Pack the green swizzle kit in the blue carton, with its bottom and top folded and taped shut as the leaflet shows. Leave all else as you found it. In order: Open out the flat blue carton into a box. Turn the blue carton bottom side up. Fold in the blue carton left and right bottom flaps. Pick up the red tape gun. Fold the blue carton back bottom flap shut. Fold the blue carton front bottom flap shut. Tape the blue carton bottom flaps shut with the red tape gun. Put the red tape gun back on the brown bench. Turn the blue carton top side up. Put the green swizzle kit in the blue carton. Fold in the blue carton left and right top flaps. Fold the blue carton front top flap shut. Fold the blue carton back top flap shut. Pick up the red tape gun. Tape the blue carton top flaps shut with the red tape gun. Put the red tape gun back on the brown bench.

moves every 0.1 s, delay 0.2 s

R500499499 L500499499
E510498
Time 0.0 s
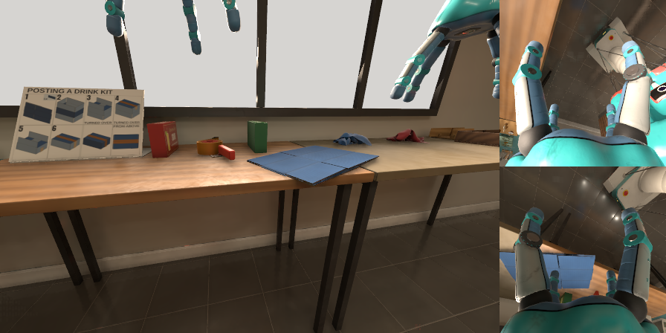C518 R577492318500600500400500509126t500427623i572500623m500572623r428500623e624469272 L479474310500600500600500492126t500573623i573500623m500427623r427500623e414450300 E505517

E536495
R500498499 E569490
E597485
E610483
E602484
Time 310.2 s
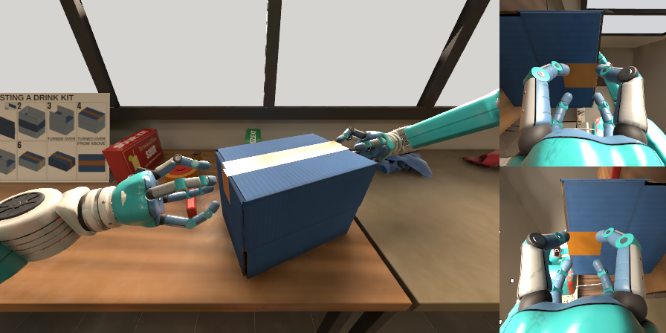C531 R560543340407500463526571434054t500466623i534500623m500534623r466500623e609498302 L484543307593500537473430566054t500534623i534500623m500466623r466500623e403541222 E484530

R501520499e507538488 L500520499e495518502
R501521500e502538490 L500521500e497519501
R500520499e501537491 L500520499e497519502
R500513499e505531492 L500514499e494517503
R500505500e504520493
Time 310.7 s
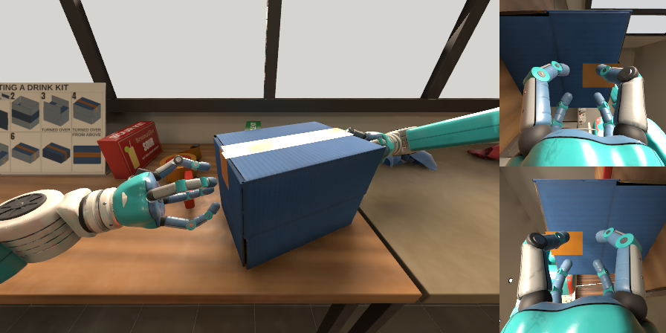C531 R560543340407500463526570434054t500466623i534500623m500534623r466500623e611504298 L484543307593500537473429566054t500534623i534500623m500466623r466500623e402539222 E484530

hold
R500497499
hold
hold
R498499499 L502498500
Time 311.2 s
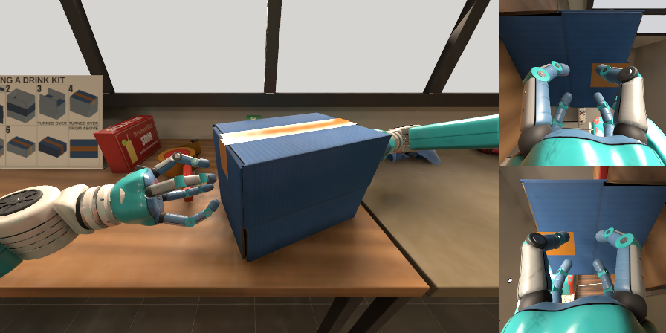C531 R560542340407500463526571434054t500466623i534500623m500534623r466500623e612509295 L484542307593500537474429566054t500534623i534500623m500466623r466500623e400539223 E484530

R496499497 L504498501
R495498496 L505498501
R495498496 L506499501
R494498496 L507499501500500501500
R494498496 L507498502
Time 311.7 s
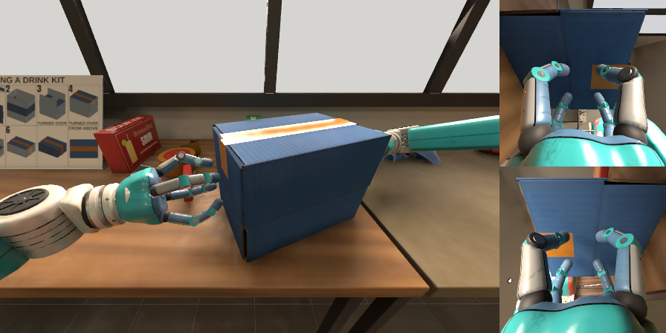C531 R558542339407500463526571434054t500466623i534500623m500534623r466500623e613509294 L485542307593500537473429566054t500534623i534500623m500466623r466500623e401539224 E484530

R495498496 L507498502
R495498496 L506499502
R495498496 L506498501
R493499496 L506498501
Ri499500500 L507498501
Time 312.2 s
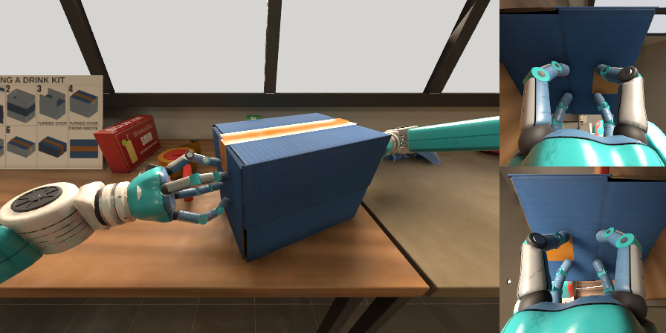C531 R556542337407500463526571434054t500466623i534500623m500534623r466500623e615509293 L488542308593501537474429566054t500534623i534500623m500466623r466500623e402539226 E484530

hold
Rm500500501
Ri498500500
Li499500500r501500501
R493498497r499500501 L506497501
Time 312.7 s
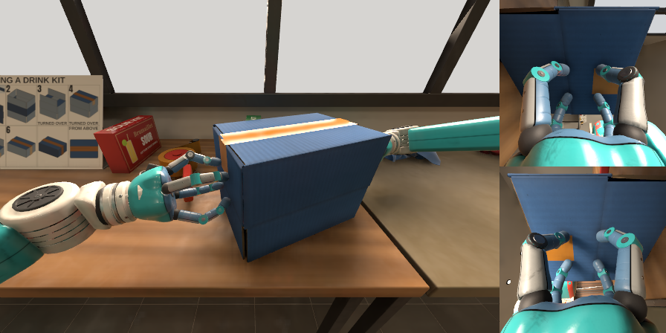C531 R556542337407500464526571434054t500466623i535500623m500534623r467500623e615508293 L488542309593501537474429566054t500534623i534500623m500466623r466500622e402539226 E484530

R493497497i498500501 L506496501m500500501
R493494496500499501500 L506493501
R493492496 L506491500
R493490496i497500501 L507489500r501500502
R493489497 L507488500
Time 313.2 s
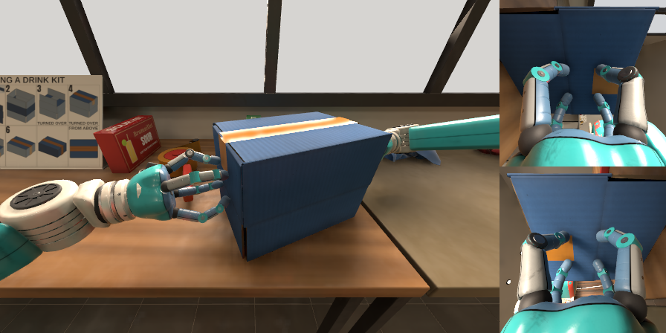C531 R556541337407501463526570434054t500466623i535500623m500534623r467500623e616508293 L488541309593501537474429566054t500534623i534500623m500466623r466500623e402538227 E484530

R493487497 L506487500i499500501
R493487496499499500500i497500500 L505486500499500499500
R493486495497499500500m500501501r499500502 L505486500497500499500
R493486495495499499500 L505485500495500498500
R493486495493500498500r498500502 L505485500493500497500
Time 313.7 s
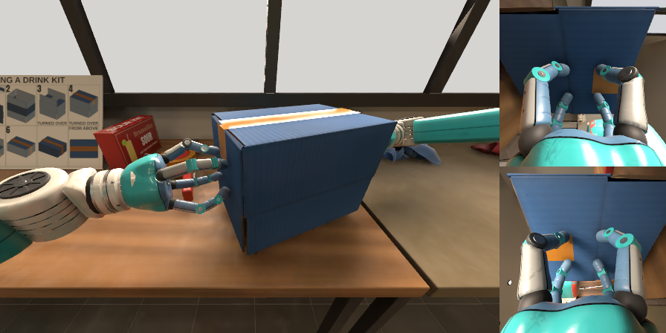C531 R556536337407501463527570434054t500466623i534500623m500534623r467500623e618505292 L488536308593501537474430567054t500534623i534500623m500466623r466500623e399536228 E484530

R492486495491500497500m500501500 L505486500491500496500
R493487495488500496500i497500500r498500501 L505487500488500495500i498500500
R493487496486500495500 L504487500486500494500
R492488495485500494500 L504488500485500494500
R492490494484500494500 L504489499484500493500
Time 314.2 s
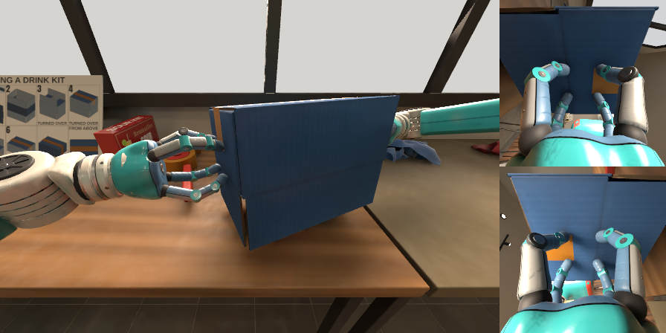C531 R555530336407501464531556423054t500466623i534500623m500534623r467500623e622501291 L488530308593500536470445578054t500534623i534500624m500466623r466500624e395532230 E484530

R492491494483500494500 L504491500484500493500r500500501
R492492495483500493500r497500501 L504492500483500493500i498500499r501500500
R492494495483500493500m500501500 L504494500483500493500r501500500
R492496494483500494500 L504496500484501494500r499500500
R493497493484500494500i497500499 L504497500483501494500i501500500r500500501
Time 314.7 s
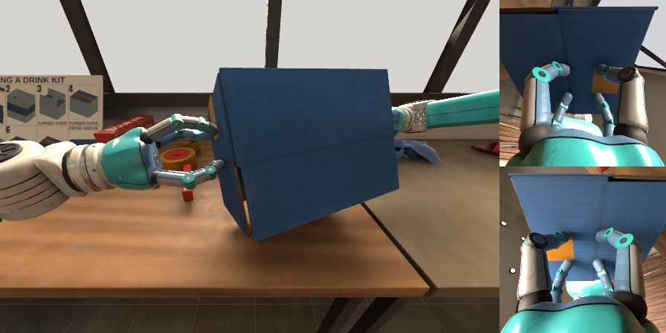C531 R555526335407502464535526410054t500466623i534500623m500534623r467500623e624497291 L487526308593499536465474590054t500534623i533500623m500466623r466500623e392528232 E484530

R492497493484500494500 L503497500483500494500
R492497494483500494500 L503497499483500494500r500500501
R492497494483501494500 L503498499483500494500
R493497494484501494500i499500501r497500502 L503498499483500494500
R493497493484500494500i500500501 L503497499483500494500
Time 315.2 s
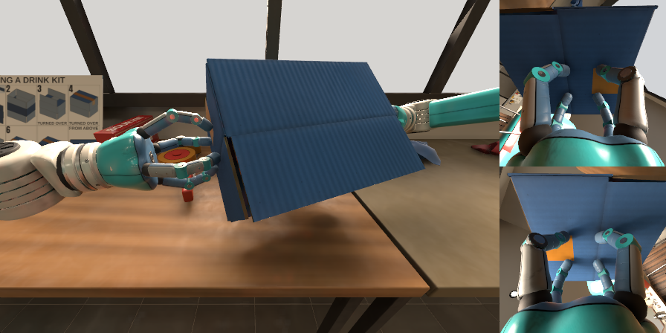C531 R554526334406502465535493406054t500466623i532500622m500534623r467500623e626495290 L486526307594498534466506594055t500534623i533500623m500466623r467500623e389526233 E484530

R492498493483500494500m500501501 L504497499483501494500
R492498493483500494500 L504498499483501494500m500501501r499500501
R492497493484500494500i501500501 L503498499483501494500
R492496493484500494500r496500502 L503497499483500494500
R492497493483500494500i502500501 L503497499483500495500
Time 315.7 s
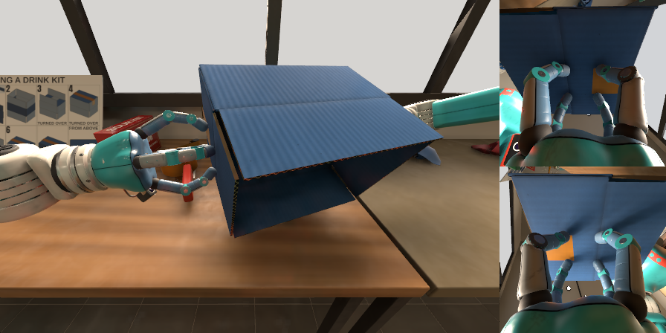C531 R553526332406502466530461413054t500466623i532500623m500534623r467500623e627492290 L485526307594497534470538587055t500534623i533500623m500466623r467500623e387523234 E484530

R492498493483500494500 L503497499483501495500
R492498493483500494500 L503497499483501495500
R492498493483500494500i503500501r496500501 L503497499483501495500
R493497493484500494500 L504497498483501495500
R493497493484500494500r495500501e500492502 L504498499483501495500
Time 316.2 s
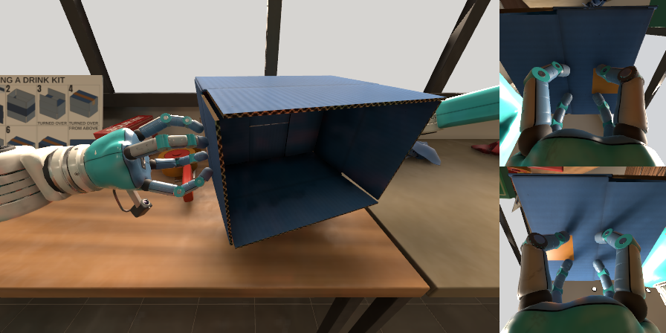C531 R552526331406502467524436427054t500466623i532500623m500534623r467500623e628490290 L483526306594497533476563573055t500534623i533500623m500466623r467500623e385521234 E484530

R492497493483500494500i504500501 L503498499483501495500
R492497494483500494500 L503498499483501495500
R492497494483500495500m500501501 L503498498482501495500r498500500
R493497494483500495500i505500501 L503497498483501495500
R493497494483500494500 L503497499483501495500
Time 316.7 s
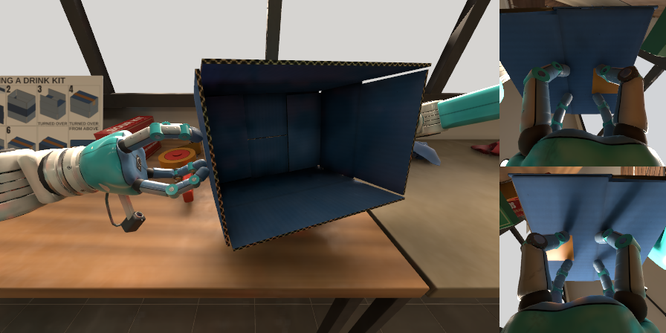C531 R551526329405503468515415450054t500466623i532500623m500534623r467500623e629487290 L482526305595497532485585551054t500534623i533500623m500466623r467500623e383518235 E484530

R493497494483500494500 L503497500483501495500
R493497494483500495500i505500501 L503498499483501495500
R493499494483500495500i505500501 L503499498482501496500
R493500495483500495500 L503499499482501496500i501500501r499500501
R493501495483500495500i505500501r495500501 L503501499483500495500
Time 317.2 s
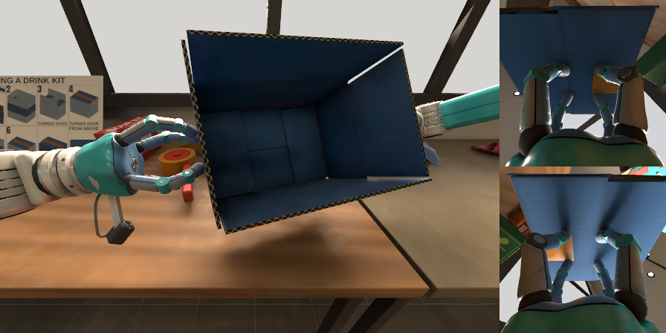C531 R551526327405502468504402482054t500466623i533500623m500534623r467500623e629485290 L481526305595497532497598519054t500534623i533500623m500467623r466500623e382515236 E484530

R493503495483500495500i505500501 L503503499483500495500r499500501
R493504495483500494500 L504505499483501495500
R493506496483500495500 L504506499483501495500
R494507496483500495500 L504506499483501495500m500499501
R494508496483500495500 L504507499483501496500
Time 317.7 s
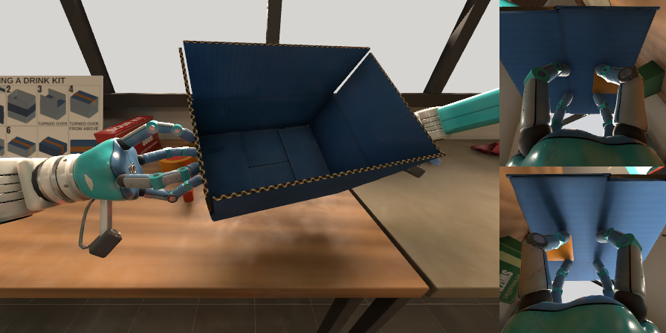C531 R550529326405502469495401510053t500466623i534500623m500533623r466500623e628485290 L480529305595498532505599490053t500534623i533500623m500467623r466500623e380513237 E484530

R493508496483500495500 L505508500483501496500
R493509496483499495500m500502500 L505509499482501495500i502500501
R493509496483499495500e493503507 L505508499483501495500
R493509496484500495500m500503501 L505509499484501495500
R494509496485500496500i505500502 L505509499485500496500m500498501
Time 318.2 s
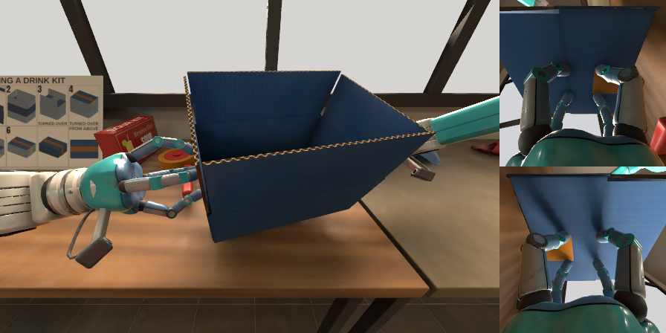C531 R549535325405501469485411543053t500466623i534500623m500533623r466500623e626487292 L479535304595499531515589457053t500534623i533500623m500467623r466500623e381512238 E484530

R494509497486499497500r496500502 L506508499486500496500
R494510498489499497500 L505508500488501497500
R493509498491499498500 L505508500491501498500r500500499
R493509498493499498500r497500501 L506508500494500498500
R494508497 L507508499496500499500m500497501
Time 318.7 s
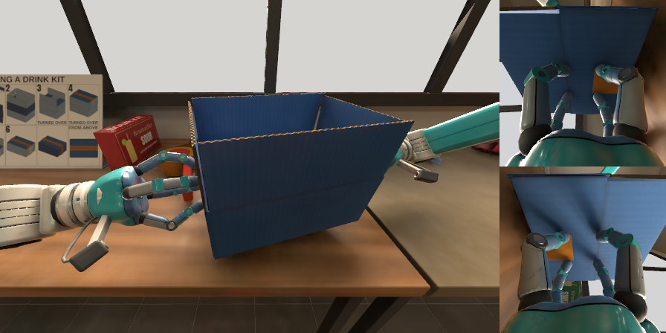C531 R549540325405500469480424562054t500466623i534500623m500534623r466500623e624490294 L479540304595500531521576438053t500534623i533500623m500467623r466500624e382512239 E484530

R494507497499500500500 L507507500i502500501
R494507497m500503500 L507506500499501500500
R494506497 L507505499r500500501
R494504497 L506504499i503500501
R494502497500499500500 L506503499
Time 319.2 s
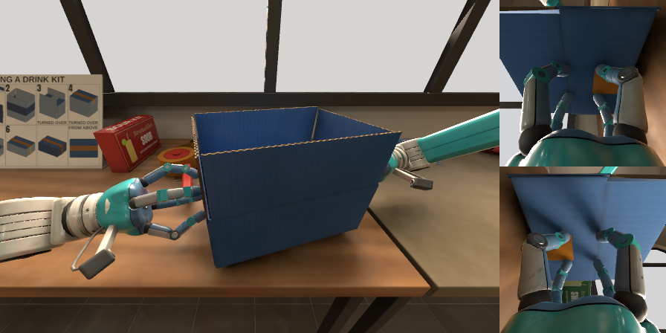C531 R549546325405500470479429567054t500466623i534500623m500534623r466500624e621493295 L479545305595500531522571433053t500534623i533500623m500467623r466500623e384514240 E484530

R494501498m500501500 Lm500497501
Rm500500501r498500500 L506499499r501500500
Rm500499500 Lm500496501
Ri504500501
hold
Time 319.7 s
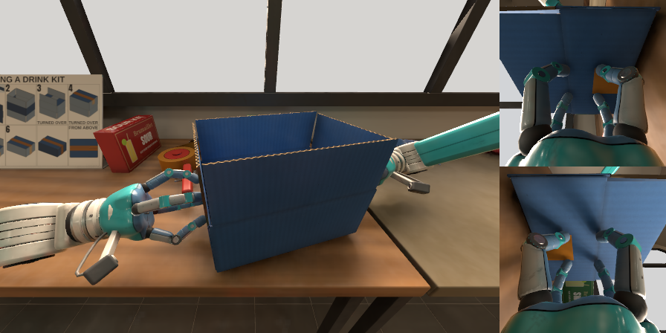C531 R549548325405500469478429567056t500466623i534500623m500536623r466500623e620495295 L479548304595500531522571433054t500534623i533500623m500467623r466500623e385516239 E484530

hold
R494499497m500498500 L506498499i504500502
R495501497 L506499499
R495502498r499500501 L506501499
R494502499m500497500 L506501500m500495501
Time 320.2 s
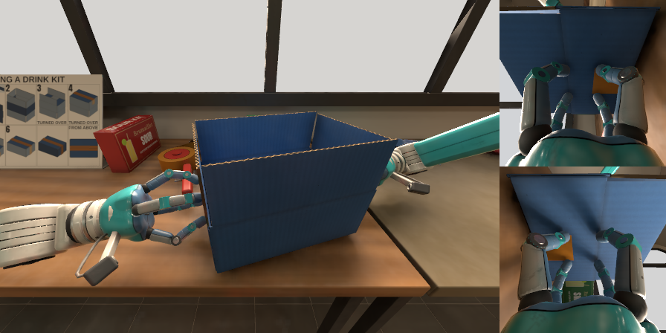C531 R549548325405500469478429567056t500466623i534500623m500536623r465500623e620495295 L479548304595500531522571433054t500534623i533500623m500467623r466500623e385516239 E484530

R494502498 L506501499i504500501
R495502498 L506501499
R495502498m500498500 L505501499
R495501498r499500500 L505501500
Li504500501
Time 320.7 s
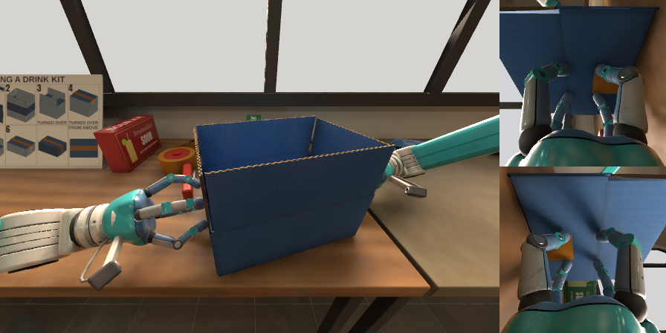C531 R549551325405500469478429567053t500466623i534500623m500533623r466500623e619497295 L479550304595500531522571433054t500534623i534500623m500466623r466500623e386517239 E484530

hold
R495499497500500500500i502500501
Li502500501m500498501
R496499498 Lr499500500
R497499498i501500501m500500501 L503498499
R499499498m500501500 L501499499i501500501
R501499499r499500501 L498498498m500499500
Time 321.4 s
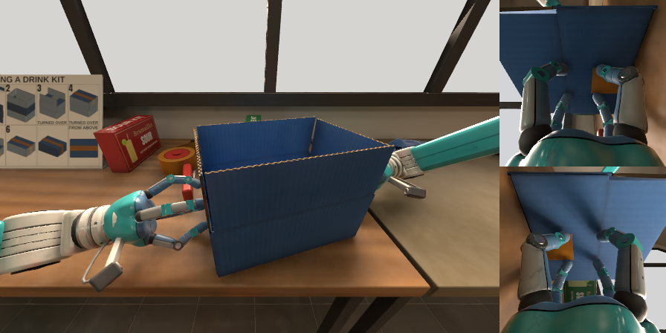C531 R549551325405500469478429567053t500466623i535500623m500533623r466500623e619498295 L479551304595500531522571433056t500534623i535500623m500465623r467500623e386518239 E484530

R504498500i500500501 L496497498
R509496502i499500500r501500500 L492495497i499500499m500502499
R513494503i498500499 L488493496i498500499
R514493503 L486492496i498500499m500502500
R514493503 L487492496
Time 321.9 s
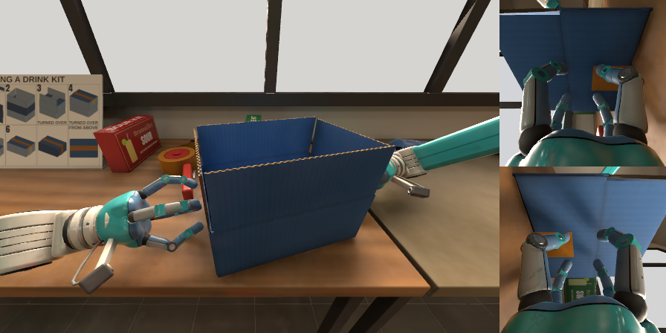C531 R552551326405500469478429567054t500466623i535500624m500534623r465500624e619498295 L477550303595500531522571433056t500534623i535500624m500464623r466500623e384516238 E484530

R509494502 L492495497
L497497499
hold
hold
hold
hold
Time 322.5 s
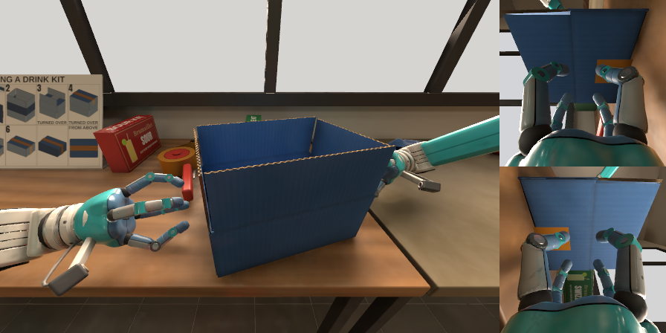C531 R556549327405500469478429567054t500466623i534500623m500534623r466500623e621496295 L472548302595500531522571433054t500534623i534500623m500466623r466500623e381514236 E484530

R499494499e500498498 L501494498e501497497
R499485500e502494494 L501486498e501488498
R500477500e504489492 L500477499e500479500
R501474499e505486491 L500473499e499475500
R500473499e504484492 L500473499e499475500
R500476499e502485494 L500476499e500477500
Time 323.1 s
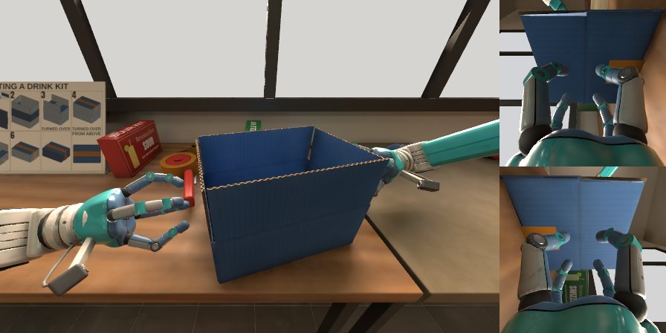C531 R556548327405500469478429567054t500466623i534500623m500534623r466500623e621500293 L472548302595500531522571433054t500534623i534500623m500466623r466500623e381515236 E484530

R500481499e500488495 L500480499e501480501
R500487499e498493496 L501487500e503485501
hold
hold
hold
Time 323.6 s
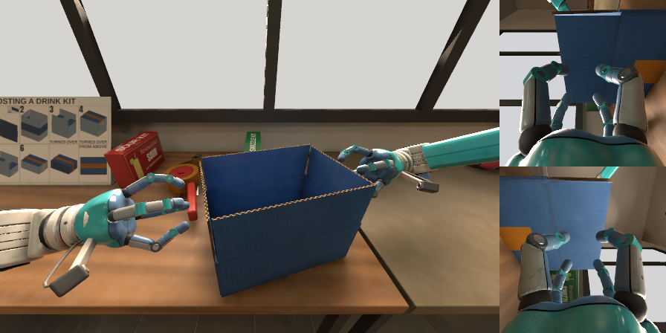C531 R556549327405500469478429567054t500466623i534500623m500534623r466500623e622503289 L472549302595500531522571433054t500534623i534500623m500466623r466500623e381514236 E484530

hold
hold
R497492508505498496500t500492500i508500500m500508500r492500500 L497490500502501503500
R494486516510495492500t500484500i516500500m500516500r484500500 L494482502503502507500
R493483520512494491500t500477500i523500500m500524500r477500500 L492480503503503508500
R493484519512494491500t500479501i524500500m500525500r476500500 L492481503503504508500
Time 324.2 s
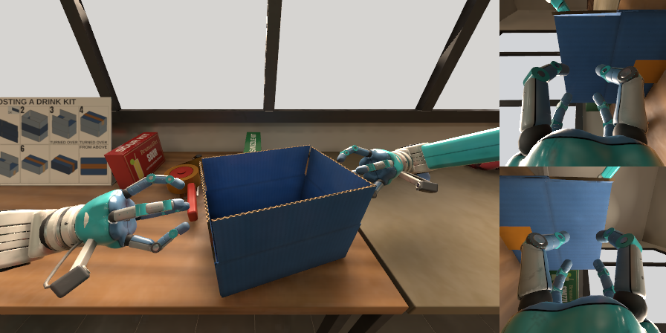C531 R556549328405503468476428565057t500465623i535500623m500535623r465500623e622502290 L472548302595501530520572433054t500534623i534500623m500466623r466500623e381513237 E484530

R493483518512494491500t500484500r483500499 L493480503504504508500
R493482519513494491500 L493480504504504508500
R493482519513495491500 L493481504503503508500
R493483520512495491500 L493480504503503508500
R493483520512494490500 L494480502503504508500
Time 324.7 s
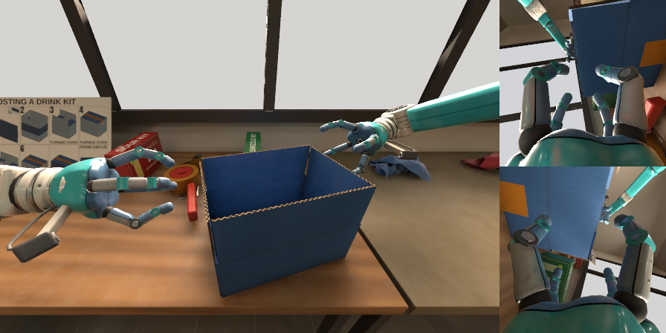C531 R552541339412526461457421544114t500436623i563500624m500564624r437500623e617493298 L468539304596514525505578438054t500534623i534500623m500466623r466500623e376498241 E484530

R492484519512494490500i501500500 L493480503503504508500
R491486517512494491500 L493481502504504508500
R489488514512494491500 L493481502504503508500
R488489513512494491500 L494482503503503508500
R486490511512494491500 L495482504503503508500
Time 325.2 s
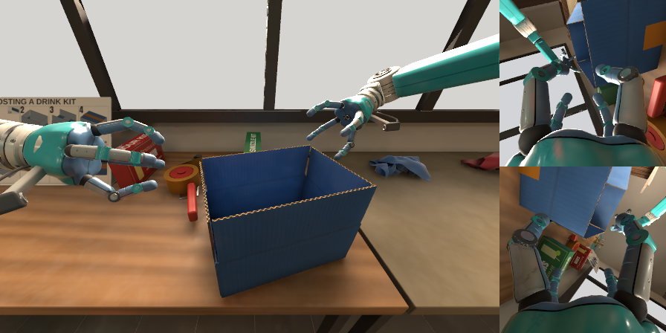C531 R548535348422548460441422523116t500435623i564500623m500565623r436500623e610484305 L464530306594526520491581442054t500534623i534500623m500466623r466500623e374483244 E484530

R484493510513495491500 L497483504504504508500
R483495509513495491500 L497484504504504508500
R482496508512494491500 L497485504503503508500
R481497507512494491500 L498486505503503508500
R480498507512494491500 L499486505503504508500
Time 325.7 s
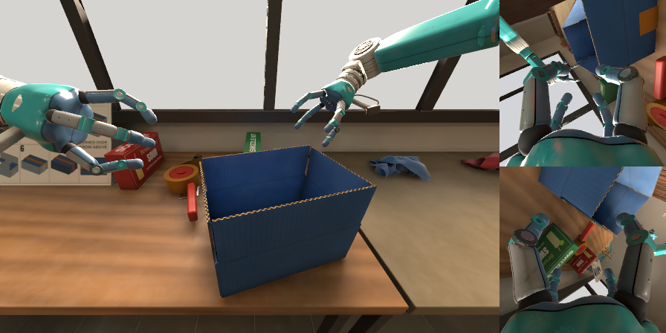C531 R540531356437570467426432496116t500435623i565500623m500565623r436500623e603477309 L461522308590539516474582449054t500534623i534500623m500466623r466500623e374469247 E484530

R480498506513494491500 L499487504503504508500
R480497506513495491500 L499487504504503508500
R481497507512495491500 L498487504504503508500
R481498507512494490500 L499487504504504508500
R481499508512494490500 L499488504503504508500
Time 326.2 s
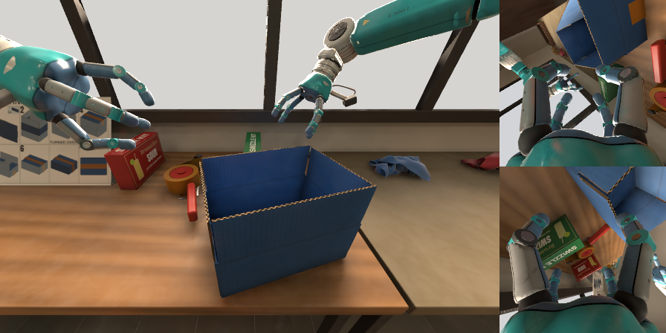C531 R530531360453586479418449474116t500435623i565500623m500565623r436500623e595471313 L460516311585551514459580456054t500534623i534500623m500466623r466500623e378458249 E484530

R481500506512494491500 L498489504503503508500
R482501504513495491500 L498488504503503508500
R482502502513494491500 L499487504504503508500
R483503501512494491500 L499487504504503508500
R483506501512494491500 L499487504503504508500
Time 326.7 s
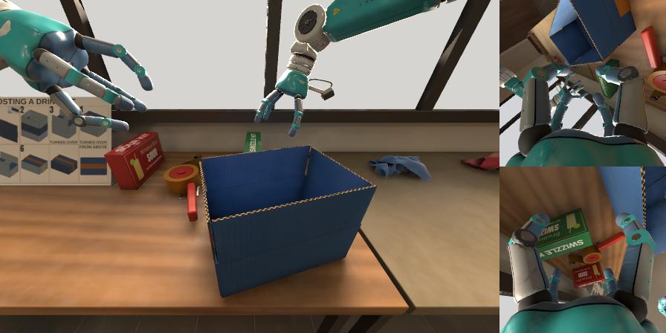C531 R520532365471596495415472456116t500435623i565500623m500565623r436500623e584466315 L459510314577563512445575464054t500534623i534500623m500466623r466500623e382448251 E484530

R483507500512494491500 L499488504503504508500
R484509498512494491500 L499488504504503508500
R485509497513495491500 L498488503504503508500
R485509496513495491500 L499487503503503508500
R485509497512494491500 L499487504503503508500
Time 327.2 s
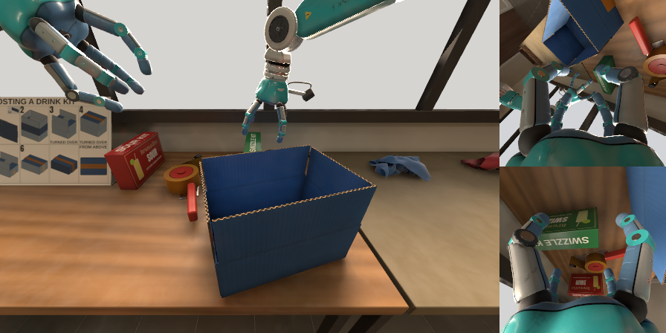C531 R512535366485598512417495444116t500435623i565500623m500565623r436500623e574463316 L458505316569572512433569472054t500534623i534500623m500466623r466500623e387440252 E484530

R485510497512494491500 L499488505503504508500
R486509497511495492500 L499489505503503508500
R492505498507497495500 L500492502502502505500
hold
R500498499
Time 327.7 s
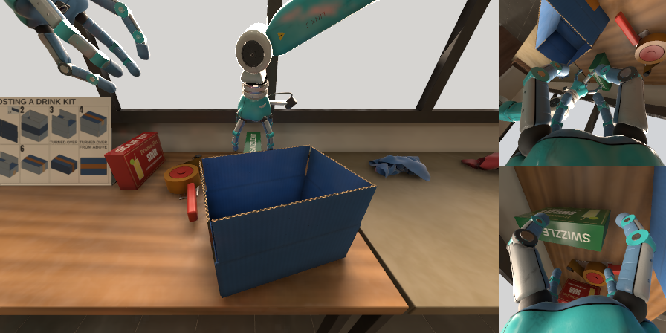C531 R504542365500594535426524437116t500435623i565500623m500565623r436500623e562462315 L457499319557581512421558481054t500534623i534500623m500466623r466500623e393433252 E484530

hold
hold
hold
R501499499
L501499498
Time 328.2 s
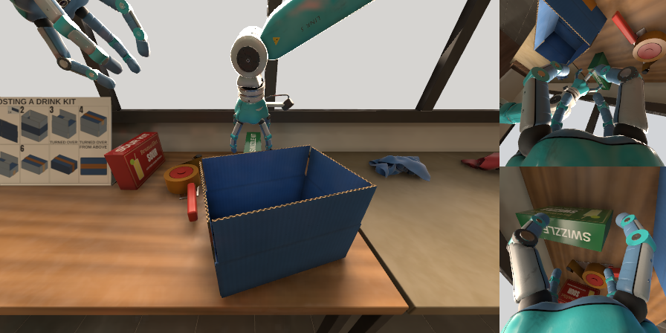C531 R503542365501593537427526437116t500435623i565500623m500565623r436500623e561462315 L457498320556582512420557482054t500534623i534500623m500466623r466500623e393432252 E484530

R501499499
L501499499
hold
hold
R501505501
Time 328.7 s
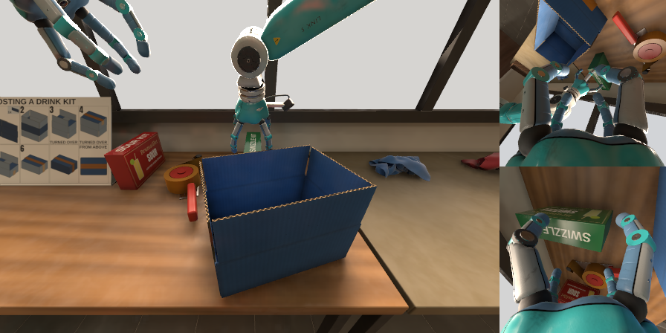C531 R503543365501593537427526437116t500435623i565500623m500565623r436500623e561462315 L457498319556582512420557482054t500534623i534500623m500466623r466500623e393432252 E484530

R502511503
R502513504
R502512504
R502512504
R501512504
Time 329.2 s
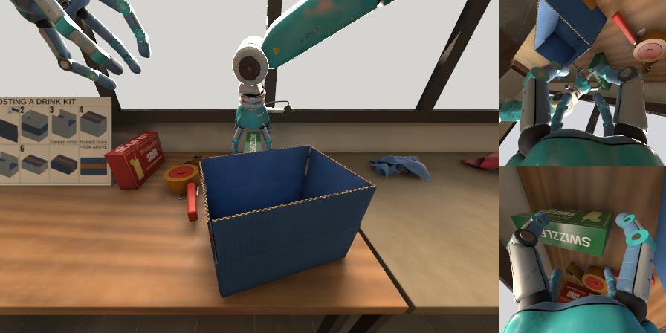C531 R504547366501593537427526437116t500435623i565500623m500565623r436500623e560465316 L457498319556582512420557482054t500534623i534500623m500466623r466500623e393432253 E484530

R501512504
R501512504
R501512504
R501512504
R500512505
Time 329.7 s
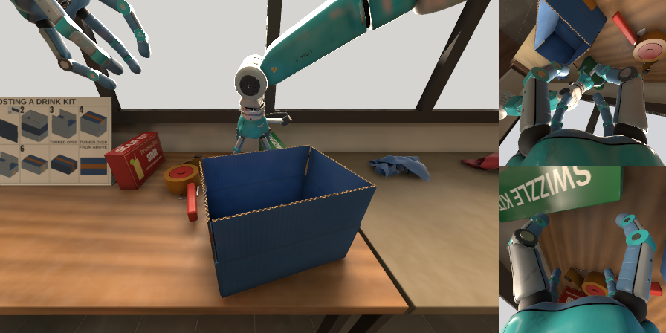C531 R504554369501593537427526437116t500435623i565500623m500565623r436500623e559471315 L457498319556582512420557482054t500534623i534500623m500466623r466500623e393432253 E484530

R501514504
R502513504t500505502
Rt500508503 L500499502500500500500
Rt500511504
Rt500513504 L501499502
